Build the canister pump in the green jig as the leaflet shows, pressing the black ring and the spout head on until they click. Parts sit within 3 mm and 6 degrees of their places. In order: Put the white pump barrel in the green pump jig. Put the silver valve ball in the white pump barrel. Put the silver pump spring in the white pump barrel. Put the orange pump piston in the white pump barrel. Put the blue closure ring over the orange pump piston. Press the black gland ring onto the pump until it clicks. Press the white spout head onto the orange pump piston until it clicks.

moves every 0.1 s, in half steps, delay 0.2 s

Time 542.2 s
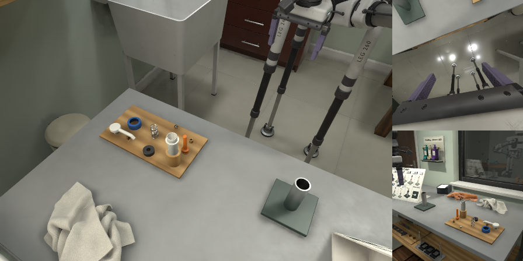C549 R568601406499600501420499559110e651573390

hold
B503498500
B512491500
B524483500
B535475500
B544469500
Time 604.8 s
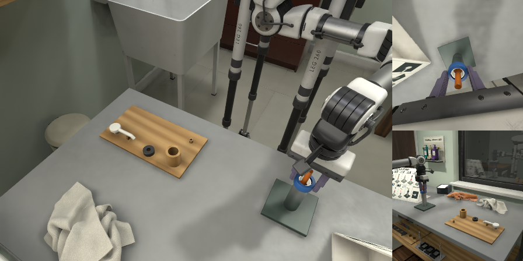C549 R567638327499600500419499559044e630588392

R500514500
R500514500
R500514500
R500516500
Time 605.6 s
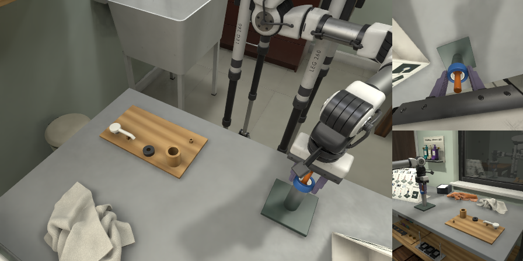C549 R567640327499600500419499559044e630589392

R498506499500500500509
R498504499
R498502499
R498500499
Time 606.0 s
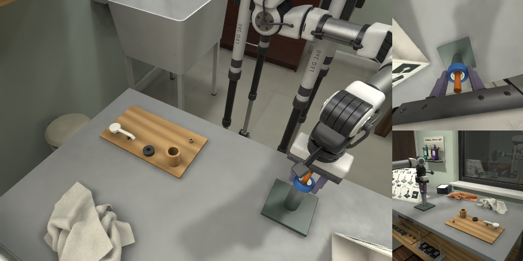C549 R567640327499600500419499559044e630589392

hold
R497500496
hold
R497498496
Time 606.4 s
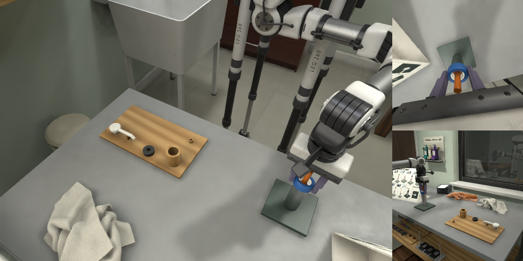C549 R567640327499600501419499559044e630589392

hold
hold
hold
R500502500
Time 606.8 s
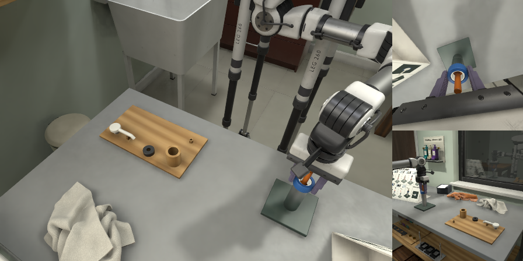C549 R566640327499600501419499559044e630589391

R500504500
R500506500
R498506499
hold
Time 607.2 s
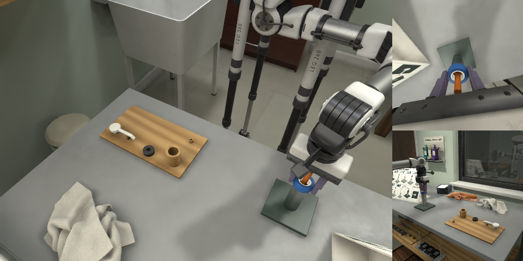C549 R566640327499600500419499559044e630589391

R501504498
R503506499
R502508501
R499506502
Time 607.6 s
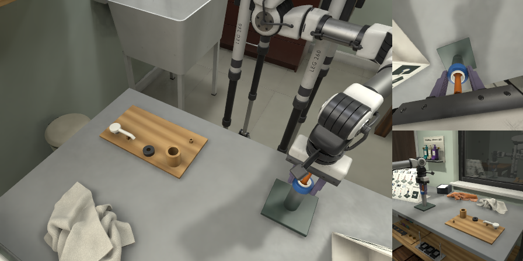C549 R566642326499600500419499559043e630590391

R499504502
R500504500
hold
R500502500
